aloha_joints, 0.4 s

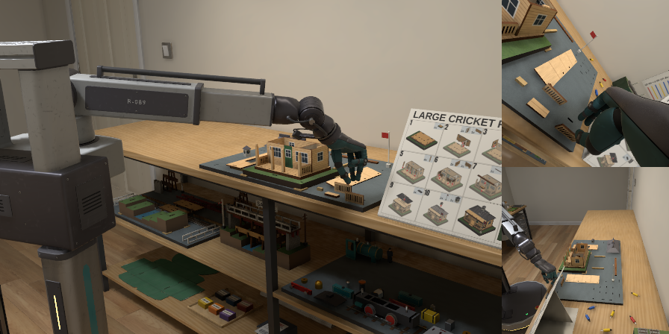R joints 65 82 162 19 -45 -53, 404 -660 84, -9 -23 -97, 90 -44 2, 14, tips 15 33 122, 24 62 123, 7 62 123, -9 31 78, -18 32 70. Torso joints 715. Base. Camera -1060 -1054 550, 87 41 -27, 42 -91 -5
[1.136, 1.437, 0.162, 0.334, -0.792, -0.918, 0.15, 0.015, 0.033, 0.122, 0.024, 0.062, 0.123, 0.007, 0.062, 0.123, -0.009, 0.031, 0.078, -0.018, 0.032, 0.070, 0.715, 0.000, 0.000, 0.000]

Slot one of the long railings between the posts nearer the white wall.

[1.147, 1.413, 0.170, 0.365, -0.785, -0.998, 0.15, 0.015, 0.033, 0.122, 0.024, 0.062, 0.123, 0.007, 0.062, 0.123, -0.009, 0.031, 0.078, -0.018, 0.033, 0.070, 0.715, 0.000, 0.000, 0.000]
